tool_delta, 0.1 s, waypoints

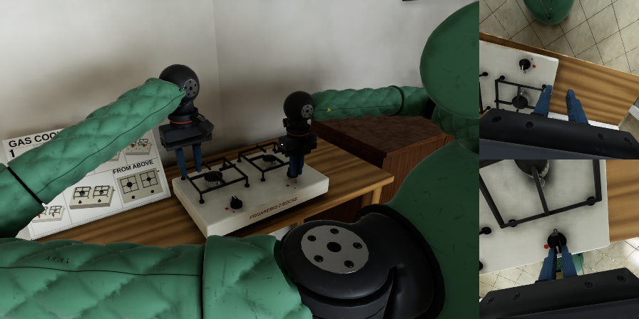R 153 494 830, 0 100 0, 88 0 47, 11. L -139 376 662, 0 100 0, -87 0 -50, 28. Camera 1408, -2 47 88, 100 5 0

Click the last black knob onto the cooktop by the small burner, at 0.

R502501498500500528489 L500500500500500499500
